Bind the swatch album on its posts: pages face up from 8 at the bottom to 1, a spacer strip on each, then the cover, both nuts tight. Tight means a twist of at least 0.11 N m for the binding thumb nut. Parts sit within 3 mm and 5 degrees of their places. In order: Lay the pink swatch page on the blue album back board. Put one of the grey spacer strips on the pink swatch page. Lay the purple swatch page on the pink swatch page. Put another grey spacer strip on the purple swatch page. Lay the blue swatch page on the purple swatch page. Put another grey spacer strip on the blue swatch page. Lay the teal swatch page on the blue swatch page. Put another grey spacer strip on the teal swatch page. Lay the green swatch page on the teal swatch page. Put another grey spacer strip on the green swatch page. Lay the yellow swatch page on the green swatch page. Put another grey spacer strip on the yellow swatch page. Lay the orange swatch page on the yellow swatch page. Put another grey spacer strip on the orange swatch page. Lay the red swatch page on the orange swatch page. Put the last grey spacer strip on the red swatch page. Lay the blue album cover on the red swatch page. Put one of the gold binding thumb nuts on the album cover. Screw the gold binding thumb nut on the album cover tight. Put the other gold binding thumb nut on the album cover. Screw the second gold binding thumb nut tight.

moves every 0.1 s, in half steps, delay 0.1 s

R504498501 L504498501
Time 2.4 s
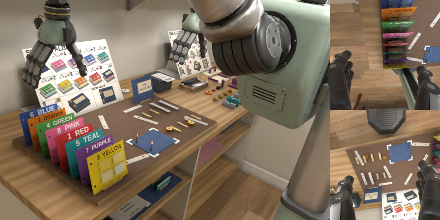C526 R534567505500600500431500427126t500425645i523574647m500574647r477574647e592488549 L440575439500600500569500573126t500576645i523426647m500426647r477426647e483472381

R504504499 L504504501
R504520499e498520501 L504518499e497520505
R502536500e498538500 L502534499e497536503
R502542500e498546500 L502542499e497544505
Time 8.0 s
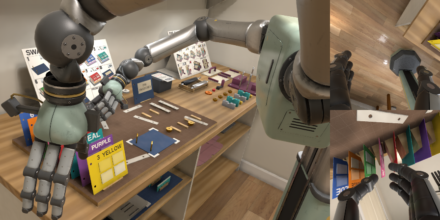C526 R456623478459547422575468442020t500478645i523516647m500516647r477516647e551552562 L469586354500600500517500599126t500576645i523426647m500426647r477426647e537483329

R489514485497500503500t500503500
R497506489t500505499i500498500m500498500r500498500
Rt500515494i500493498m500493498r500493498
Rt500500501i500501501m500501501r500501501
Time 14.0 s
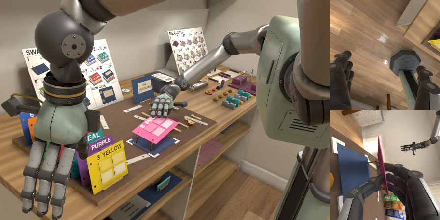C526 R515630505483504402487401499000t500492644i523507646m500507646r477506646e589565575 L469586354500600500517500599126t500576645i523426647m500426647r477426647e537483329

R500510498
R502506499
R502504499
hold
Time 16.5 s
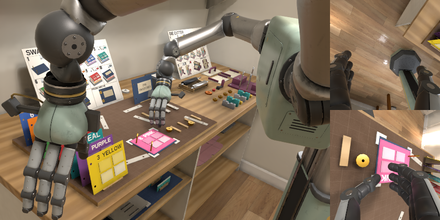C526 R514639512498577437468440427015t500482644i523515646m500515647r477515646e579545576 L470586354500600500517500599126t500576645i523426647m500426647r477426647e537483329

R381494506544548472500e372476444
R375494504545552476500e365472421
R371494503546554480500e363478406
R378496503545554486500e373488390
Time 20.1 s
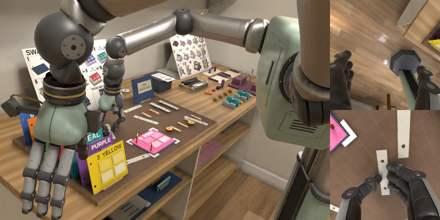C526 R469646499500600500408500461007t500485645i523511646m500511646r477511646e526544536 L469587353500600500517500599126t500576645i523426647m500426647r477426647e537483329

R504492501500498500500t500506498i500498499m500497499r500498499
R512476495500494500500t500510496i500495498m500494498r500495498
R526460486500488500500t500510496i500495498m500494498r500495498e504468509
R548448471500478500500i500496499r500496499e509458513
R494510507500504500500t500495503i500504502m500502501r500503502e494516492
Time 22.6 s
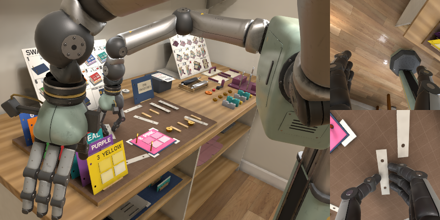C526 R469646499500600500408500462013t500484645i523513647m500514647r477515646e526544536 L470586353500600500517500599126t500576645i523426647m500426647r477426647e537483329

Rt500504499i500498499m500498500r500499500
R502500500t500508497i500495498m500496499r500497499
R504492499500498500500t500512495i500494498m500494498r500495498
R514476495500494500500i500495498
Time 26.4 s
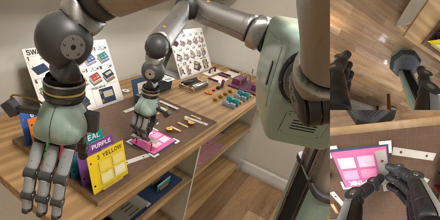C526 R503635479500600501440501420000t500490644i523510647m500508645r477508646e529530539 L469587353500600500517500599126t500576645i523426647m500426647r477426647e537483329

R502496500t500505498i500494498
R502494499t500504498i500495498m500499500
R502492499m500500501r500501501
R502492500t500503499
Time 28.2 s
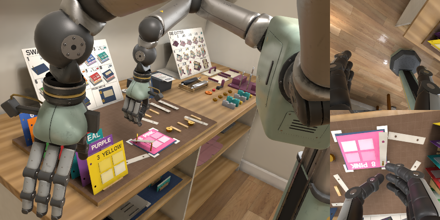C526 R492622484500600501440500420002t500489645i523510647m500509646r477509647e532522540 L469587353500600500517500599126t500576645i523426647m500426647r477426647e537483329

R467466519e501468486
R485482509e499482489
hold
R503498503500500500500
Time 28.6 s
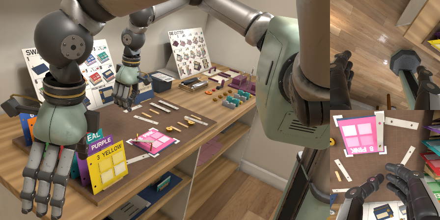C526 R484614489500600500441500420002t500489645i523510647m500509646r477509647e533516539 L469586353500600500517500599126t500576645i523426647m500426647r477426647e537483329

R503500503
R504498501
R519494497
R541486492
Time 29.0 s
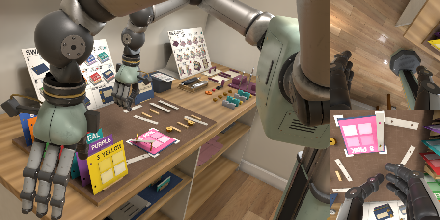C526 R484614489500600500441500420002t500489645i523510647m500509646r477509647e533516539 L469587354500600500517500599126t500576645i523426647m500426647r477426647e537483329

R568478484e523472516
R588474478e528460513
R577476482e522472512
R554484489e514486510
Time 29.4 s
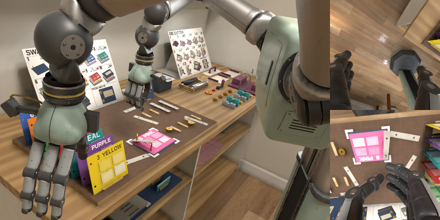C526 R497610486499600501441500420002t500489645i523510647m500509646r477509647e538511542 L469587354500600500517500599126t500576645i523426647m500426647r477426647e537483329

R528492497
hold
hold
hold
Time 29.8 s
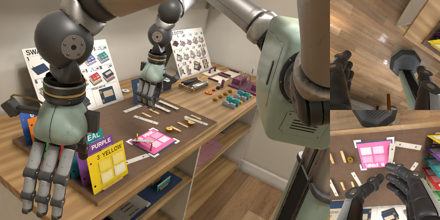C526 R504608484500600501440500420002t500489645i523510647m500509646r477509647e540509544 L469587353500600500517500599126t500576645i523426647m500426647r477426647e537483329

hold
hold
R502498499
R502498499
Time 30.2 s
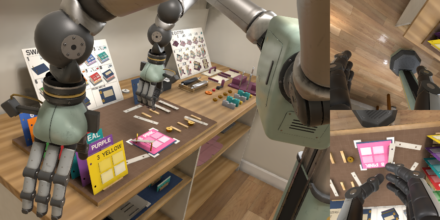C526 R504607484500600501440500420002t500489645i523510647m500509646r477509647e540509544 L469586353500600500517500599126t500576645i523426647m500426647r477426647e537483329

hold
hold
R511498513
R523498531
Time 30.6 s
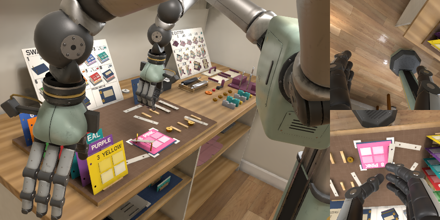C526 R505607484500600501441500420002t500489645i523510647m500509646r477509647e540509543 L469587353500600500517500599126t500576645i523426647m500426647r477426647e537483329

R538498553
R552500573
R563500588
R569500595e595518575
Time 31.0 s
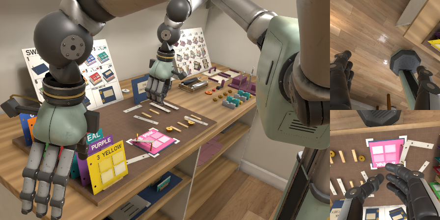C526 R513607497500600500441500420002t500489645i523510647m500509646r477509647e549510553 L469587353500600500517500599126t500576645i523426647m500426647r477426647e537483329

R569500597e604522571
R568500593e607532566
R564498590e606540555
R556498580e595546542
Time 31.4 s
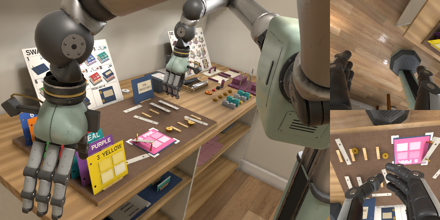C526 R528608518499600500441499420002t500489645i523510647m500509646r477509647e572516570 L469586354500600500517500599126t500576645i523426647m500426647r477426647e537483329

R541498558e568534525
R526496537e541512510
R510496517e516498504
Re500492500
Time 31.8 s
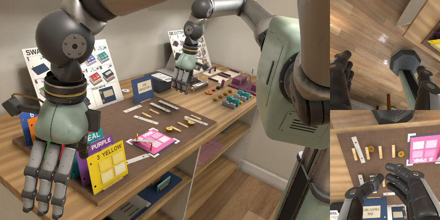C526 R536607530500600500441500420002t500489645i523510647m500509646r477509647e589524576 L470586354500600500517500599126t500576645i523426647m500426647r477426647e537484329

hold
R502498499
R500500498t500498500i500501500m500502500r500502500
R491506487497500497500t500495500i500505500m500505500r500505500
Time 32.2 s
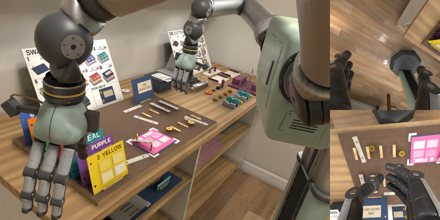C526 R536607529500600500441500420002t500489645i523510647m500509646r477509647e590523576 L469586354500600500517500599126t500576645i523426647m500426647r477426647e537483329

R478514472493502494500t500492500i500508500m500508500r500508500
R458526444490504489500t500489500i500511500m500511500r500511500
R443540424487504486500t500489500i500511500m500511500r500511500
R433546413485506484500
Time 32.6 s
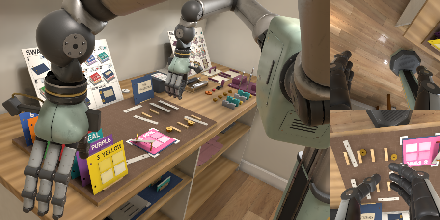C526 R529612521506600495439500421020t500481645i523518647m500518646r477518647e579520573 L470586354500600500517500599126t500576645i523426647m500426647r477426647e537483329

R430548408483506484500i500504500e379500441
R426546408483506484500e384510434
R427542412483508484500e394526430
R429542410483506484500
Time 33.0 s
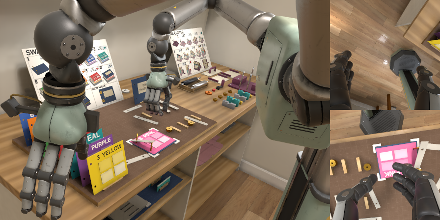C526 R513623501520597483435500424031t500475645i523524647m500524646r477524647e552519560 L469587354500600500517500599126t500576645i523426647m500426647r477426647e537483329

R434544416485506484500
R450544428486506488500
R472538446491504494500
R491528471495502497500
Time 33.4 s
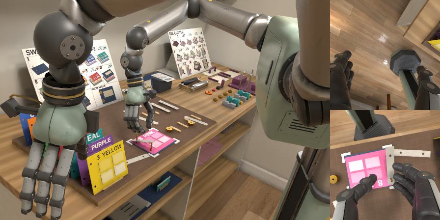C526 R500632483530591473432500426032t500475645i523524647m500524646r477524647e534529545 L469587353500600500517500599126t500576645i523426647m500426647r477426647e537483329

R503518488
R504508499
hold
hold
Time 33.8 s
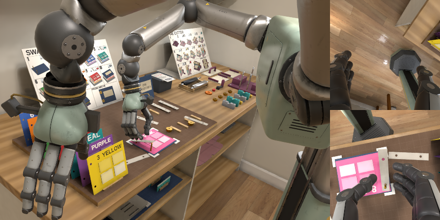C526 R500636480531591471432500427032t500475645i523524647m500524646r477524647e531533542 L469586354500600500517500599126t500576645i523426647m500426647r477426647e537483329

hold
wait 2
R506506499
R509514496
R512518495
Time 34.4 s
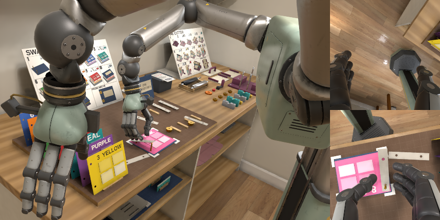C526 R500637480530591471432500427032t500475645i523524647m500524646r477524647e531533542 L469587353500600500517500599126t500576645i523426647m500426647r477426647e537483329

R511518497500502502500e499510496
R507512498e499502498
R504504499
hold
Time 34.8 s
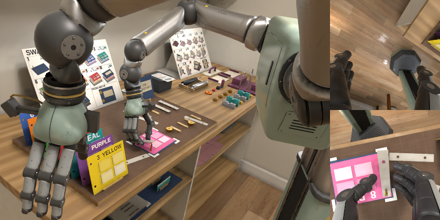C526 R502640479530591471431499427032t500475645i523524647m500524646r477524647e531535542 L469587354500600500517500599126t500576645i523426647m500426647r477426647e537483329

hold
Rt500502500i500498500m500499500r500498500
Rt500505500i500494500m500495500r500495500
Rm500492500
Rt500505500i500494500m500496500r500495500
Rt500505500i500495500m500495500r500495500
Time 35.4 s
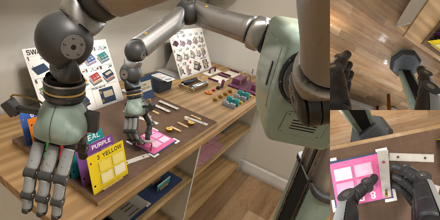C526 R502641479530591471431499427025t500478645i523520647m500520646r477521647e531535542 L469587353500600500517500599126t500576645i523426647m500426647r477426647e537483329

Rt500505500m500496500r500495500
Rt500503499i500498499m500498500r500499500
Rt500505498i500497499m500498499r500498499
hold
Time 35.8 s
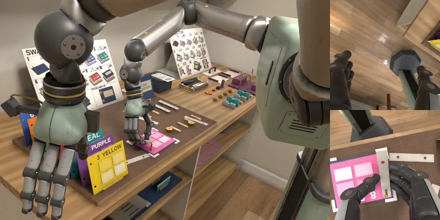C526 R502640479530591471431499427017t500481645i523516647m500516647r477517647e531535542 L469587353500600500517500599126t500576645i523426647m500426647r477426647e537483329

Rt500506498i500496499m500497499r500497499
hold
Rr500497499
hold
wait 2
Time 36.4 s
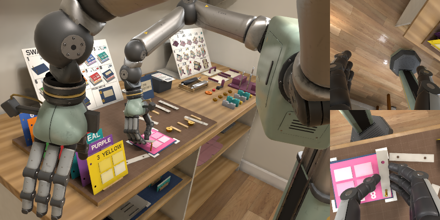C526 R502640479530591471431499427016t500482645i523515647m500516646r477517646e531535542 L469587353500600500517500599126t500576645i523426647m500426647r477426647e537483329

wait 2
R502496500503500505500
R504494499506500510500
R507490498511498513500
R507488498513496514500
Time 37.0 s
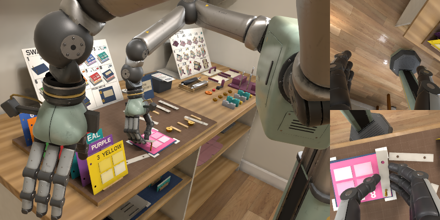C526 R502640479526593473431498427016t500482645i523515647m500516646r477517646e531534543 L469587353500600500517500599126t500576645i523426647m500426647r477426647e537483329

R507490498513494514500
R504494499512494511500
R504496499
hold
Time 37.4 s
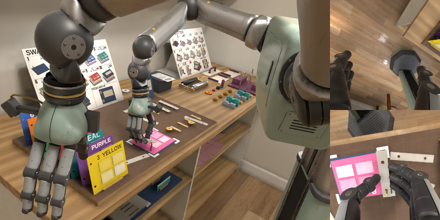C526 R502638478518597483434499425016t500482645i523515647m500516646r477517646e531530541 L469587353500600500517500599126t500576645i523426647m500426647r477426647e537483329

hold
hold
hold
R504498501503498503500
R504496501508496508500
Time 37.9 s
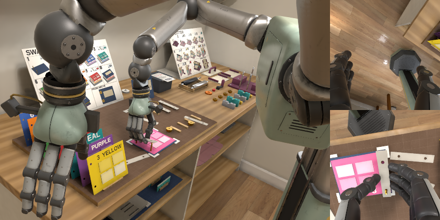C526 R503638478518597483434499424016t500482645i523515647m500516646r477517646e531530541 L469587354500600500517500599126t500576645i523426647m500426647r477426647e537483329

R504492499512494511500
R507492498512492511500
R507496498514494512500
R506500499513498514500
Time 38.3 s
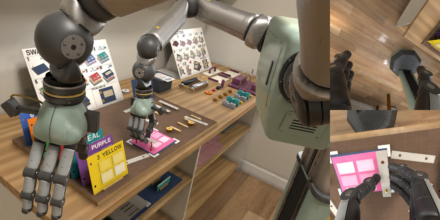C526 R503637478511599491438500422016t500482645i523515647m500516646r477517646e530527539 L469587353500600500517500599126t500576645i523426647m500426647r477426647e537483329

R504502501511498513500
R504502501508500510500
R504500499505500505500
R502500500
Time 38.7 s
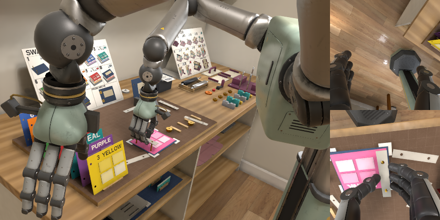C526 R503638478503600500439502421016t500482645i523515647m500516646r477517646e528526536 L469587353500600500517500599126t500576645i523426647m500426647r477426647e537483329

hold
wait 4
R501500502
hold
hold
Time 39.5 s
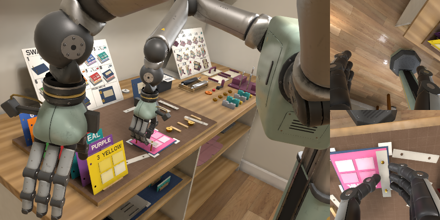C526 R503638478502600501439502421016t500482645i523515647m500516646r477517646e528526535 L469587353500600500517500599126t500576645i523426647m500426647r477426647e537483329

hold
R504502501
R502506500502500500500
R502514500
R502520500502500500500
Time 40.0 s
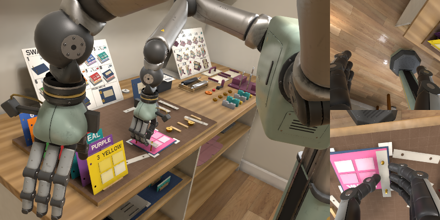C526 R503639478502600502439503421016t500482645i523515647m500516646r477517646e527527535 L469586353500600500517500599126t500576645i523426647m500426647r477426647e537483329

R502520500502500500500
R502518500502500500500
R502512500e494504490
R502506500t500504499i500498500
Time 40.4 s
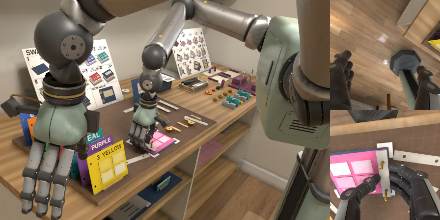C526 R503644478502600503439504421016t500482645i523515647m500516646r477517646e526530533 L469587353500600500517500599126t500576645i523426647m500426647r477426647e537483329

R502502500t500501500i500499500m500499500r500499500
Rt500499500i500501500m500501500r500501500
hold
Rt500499500i500501500m500501500r500501500
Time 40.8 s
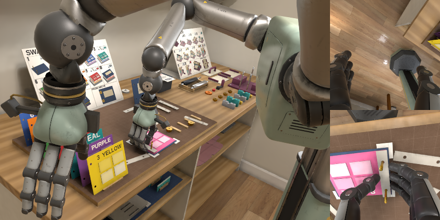C526 R503645478502600503439504421018t500481645i523516647m500517646r477517646e525530532 L469587353500600500517500599126t500576645i523426647m500426647r477426647e537483329

Ri500501500m500502500r500502500
Rt500497500i500503500m500503500r500503500
Ri500503500m500503500r500503500
Ri500504500
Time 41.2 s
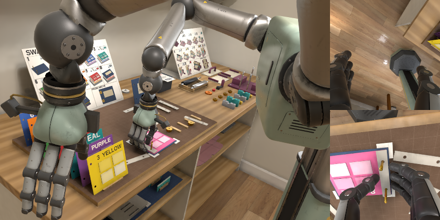C526 R503645478502600503439504421022t500479645i523518647m500519646r477519646e525530532 L469587353500600500517500599126t500576645i523426647m500426647r477426647e537483329

Rm500502500
Rt500499500r500501500
hold
R501496502
R502490500t500499500
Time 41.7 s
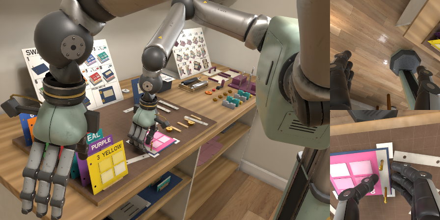C526 R503644478502600503439504421025t500478645i523521647m500521646r477521647e525530532 L469587353500600500517500599126t500576645i523426647m500426647r477426647e537483329

R502480500
R502466500500498502500
R500456498495494503500t500502500i500497500m500499500r500498500
R496456493485480509500t500505500i500494500m500495500r500495500
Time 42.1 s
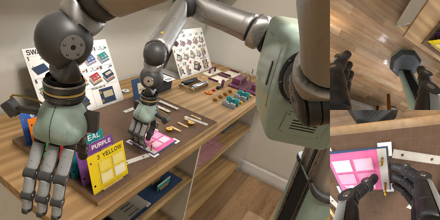C526 R503639478501600503440503420026t500477645i523521647m500521646r477521647e526527533 L469587353500600500517500599126t500576645i523426647m500426647r477426647e537483329

R487462486475464517500
R478470482466446529500t500504500r500496500e551500570
R471476476460434537500t500504499i500497499m500499500e563518586
R470480472460432546500t500501500i500500499m500499500e568534585
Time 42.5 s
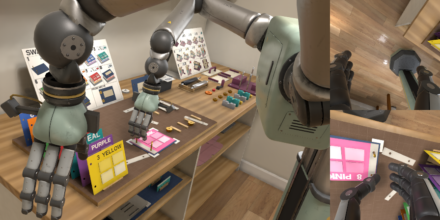C526 R499631473488597480470477407017t500482645i523516647m500517646r477516647e535524544 L469587353500600500517500599126t500576645i523426647m500426647r477426647e537483329

R470482470460432554500e570546577
R468482471464436561500i500501500e563554563
R466482471467442568500e555562551
R465482469470448573500e541566535
